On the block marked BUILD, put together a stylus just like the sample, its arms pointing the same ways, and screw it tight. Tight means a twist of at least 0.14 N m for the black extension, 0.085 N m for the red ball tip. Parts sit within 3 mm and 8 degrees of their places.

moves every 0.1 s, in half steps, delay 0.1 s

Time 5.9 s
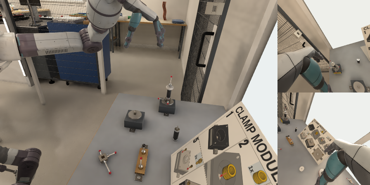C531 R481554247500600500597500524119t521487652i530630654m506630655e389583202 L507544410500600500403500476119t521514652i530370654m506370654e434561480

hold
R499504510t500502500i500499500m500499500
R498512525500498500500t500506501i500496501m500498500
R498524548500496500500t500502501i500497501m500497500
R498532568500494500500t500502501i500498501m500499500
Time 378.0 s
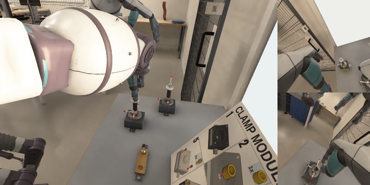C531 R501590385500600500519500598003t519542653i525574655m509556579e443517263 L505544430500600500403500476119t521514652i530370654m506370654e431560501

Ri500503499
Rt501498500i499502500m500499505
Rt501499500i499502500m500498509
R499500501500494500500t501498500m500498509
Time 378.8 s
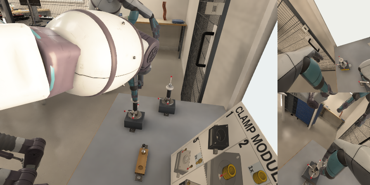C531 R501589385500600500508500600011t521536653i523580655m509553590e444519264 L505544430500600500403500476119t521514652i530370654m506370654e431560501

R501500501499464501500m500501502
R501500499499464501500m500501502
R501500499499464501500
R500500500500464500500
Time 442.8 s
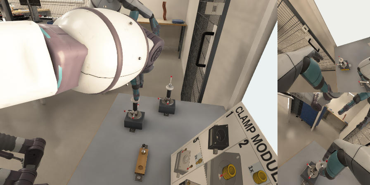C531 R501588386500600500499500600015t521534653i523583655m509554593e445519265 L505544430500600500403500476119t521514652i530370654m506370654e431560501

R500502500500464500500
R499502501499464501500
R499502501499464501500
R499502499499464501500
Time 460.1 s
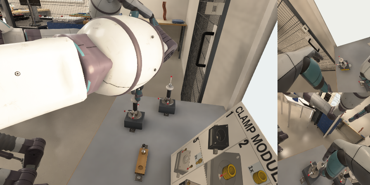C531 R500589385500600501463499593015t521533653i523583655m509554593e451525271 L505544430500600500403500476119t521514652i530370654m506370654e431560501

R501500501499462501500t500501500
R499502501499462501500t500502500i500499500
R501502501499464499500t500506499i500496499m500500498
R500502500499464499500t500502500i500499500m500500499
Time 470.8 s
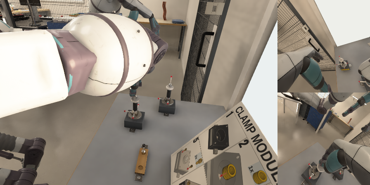C531 R500589386499600500493499600000t535560648i529566654m509555579e447521267 L505544431500600500403500476119t521514652i530370654m506370654e431560501

R506502497499508499500i499480491
Rt487487506i495504501m500499514
Rt487489506i495505501
Rt489491505
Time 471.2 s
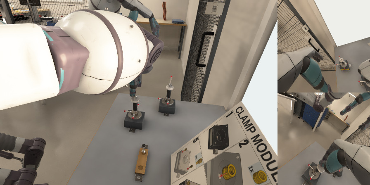C531 R500589386500600500499500600000t532559649i526568655m509554586e446519266 L504544431500600500403500476119t521514652i530370654m506370654e431560501

Rt489493504
Rt490496501i502490498m500500499
Rt491504498i503482494m500500496
Rt492510494i505475490
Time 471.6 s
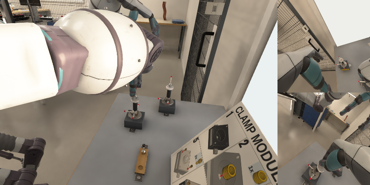C531 R500589386500600500499500600000t533560650i524570655m509554592e445519265 L505544430500600500403500476119t521514652i530370654m506370654e431560501

Ri504477490m500500496
Rt491511495i501478490m500500496
R503506497500498500500m500500496
Rm500500496
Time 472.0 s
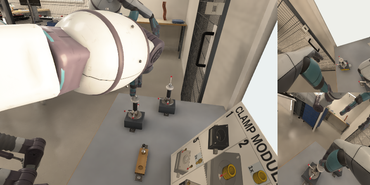C531 R500589386500600500499500600000t533561649i525566654m509554586e446519265 L505544430500600500403500476119t521514652i530370654m506370654e431560501

Rm500500496
Rm500500496
Rm500500496
Rm500501497
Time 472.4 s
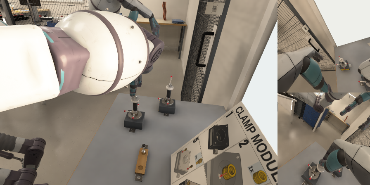C531 R500589386500600501498499600000t533561649i525566654m509555581e446520265 L505544430500600500403500476119t521514652i530370654m506370654e431560501

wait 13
R506504497t494508497i503484494
R503502497t498503499i501495498
Rt500499500i500501500
Rt499500500i500499500
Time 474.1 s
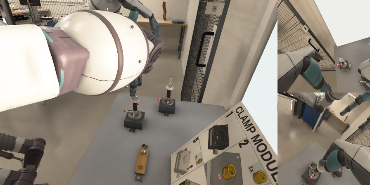C531 R500589386500600501498499600000t534561649i525568655m509556579e446520265 L505544430500600500403500476119t521514652i530370654m506370654e431560501

R501500499t499499500i500499499
R500496500i500498499
R503492500500492500500t499497500i500500499
R506488497500484500500t499498500
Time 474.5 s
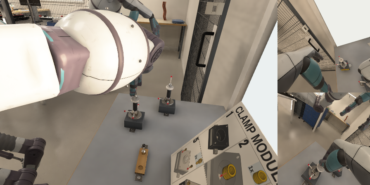C531 R500588386500600500498500600000t534560649i524569655m509556579e445519265 L505544430500600500403500476119t521514652i530370654m506370654e431560501

R507486498500478500500t498493501i500504500m500500501
R507486498500476500500t494491502i500502500m500500502
R504488501500478500500t490485503i499505500
R504494499500480500500t487479503i499508500m500499509
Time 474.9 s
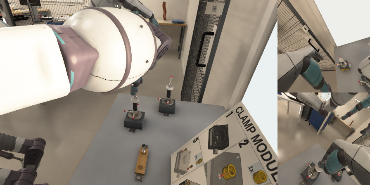C531 R501585386500600501483499599000t534552650i525572654m509556580e447521267 L505544430500600500403500476119t521514652i530370654m506370654e431560501

R503498500t484476502i498511501m500500506
R501500499499494501500t492481501i499512501m500500504
R500500500t499489500i498512500m500500503
Rt503494500i499511499m500500503
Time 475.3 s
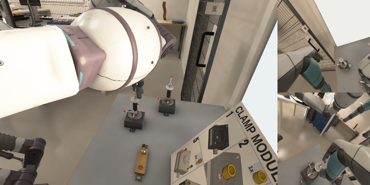C531 R501585386500600501476499597023t518527653i523584655m509555587e449522269 L505544430500600500403500476119t521514652i530370654m506370654e431560501

Ri499507500
Rm500500503
Rm500499503
Rt500496501i500505501m499499508
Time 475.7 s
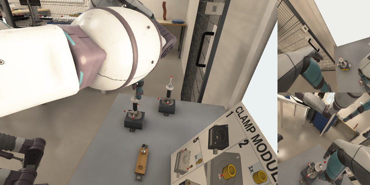C531 R501585386500600500476499597031t521523653i522593655m509555590e449522269 L505544430500600500403500476119t521514652i530370654m506370654e431560501

Rt500485502i500517501m498505526
Rt500477502i503524501m497531552
Rt500470498i504527498m498558552
Rt500478497i507518498m499568534
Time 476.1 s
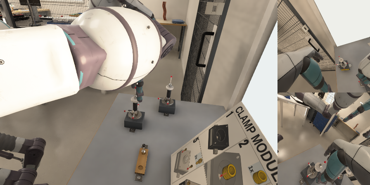C531 R501585386500600500476500597056t521509655i523610656m507560621e449522269 L505544430500600500403500476119t521514652i530370654m506370654e431560501

Rt500487497i506511498m499546510
Rm500523501
hold
Rt500501500i500497501m500498500
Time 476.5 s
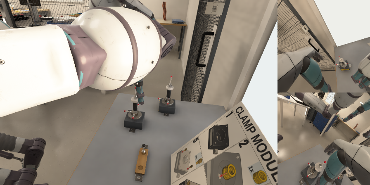C531 R501585386500600500476500597119t521487652i530629654m506629655e449522269 L505544430500600500403500476119t521514652i530370654m506370654e431560501

R500500500500498500500t500504501i500495501
R500500500500496500500t500506501i500494501m500494500
R500502500500492500500t500508501i500495500m500495500
R500504500500488500500t500508501i500495500m500494500
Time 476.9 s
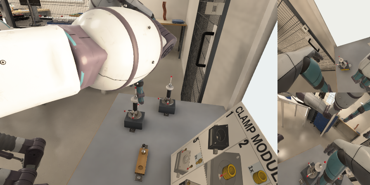C531 R501585386500600500474499597112t521492653i530623655m506624655e449522269 L505544430500600500403500476119t521514652i530370654m506370654e431560501

R499504499501482501500t500505500i500493500m500493500
R499504499503480500500t500505500
R499504499503478500500t500507500i500494500m500493500
R499506499501476501500t500509500i500492500m500492500
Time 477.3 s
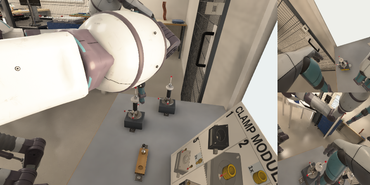C531 R501586385500600502464498593098t521499653i530616655m506617655e451524271 L505544430500600500403500476119t521514652i530370654m506370654e431560501

R499506499501474501500t500511500i500490500m500490500
R499508499501472501500t500511500i500489500m500489500
R499508499501472501500t500510500i500489500m500489500
R499508499500472503500t500509500i500489500m500489500
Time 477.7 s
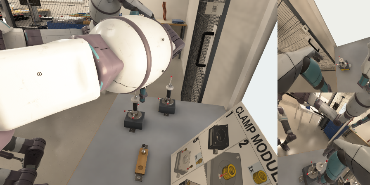C531 R501587385499600503448497585075t521511653i530605655m506606655e453526274 L505544430500600500403500476119t521514652i530370654m506370654e431560501

R500506497501472501500t500509500i500489500m500489500
R500506497501474501500t500509500i500495500m500489500
R499506499500476503500t500509500i500495500m500489500
R499504499500478503500t500509500i500494500m500495500
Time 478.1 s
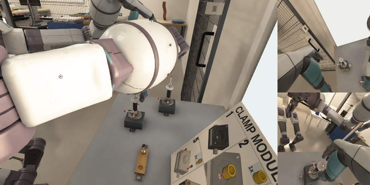C531 R500588384497600504431495572048t521523653i530592655m506590655e457528278 L505544430500600500403500476119t521514652i530370654m506370654e431560501

R500504500501482501500t500508500m500495500
R501502499501486501500t500504500i500494500
R499502499499490501500t500500499i500498500m500499500
R499502499499492501500t500505499i500495499m500497499
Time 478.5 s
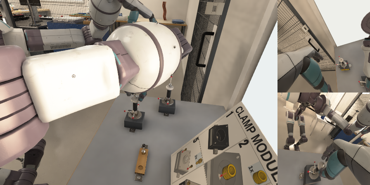C531 R500589384495600505423493563033t521531654i530585655m506584655e459530281 L505544430500600500403500476119t521514652i530370654m506370654e431560501

Rt500501500i500498500m500499500
Rt500502500i500497500m500499500
Rt500499500i500501500
Ri500499500
Rt500501500
hold
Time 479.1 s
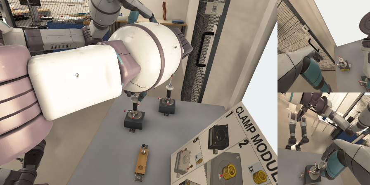C531 R500589384495600504421493561029t521533653i530582655m506583655e459530283 L505544430500600500403500476119t521514652i530370654m506370654e431560501

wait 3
Rt500502500i500497500m500496500
Rt500501500i500498500m500499500
R500502500t500506499i500495499m500498499
Rt500501500i500497500m500498500
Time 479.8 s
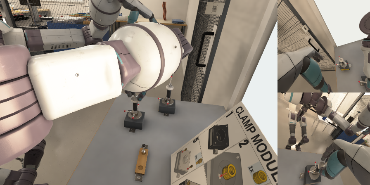C531 R500589384495600504421493561025t522535653i530580655m506581655e459530283 L505544430500600500403500476119t521514652i530370654m506370654e431560501

Rt500503500i500495500m500495500
Rt500502501
Ri500495500m500495500
Rt500503500i500495500m500495500
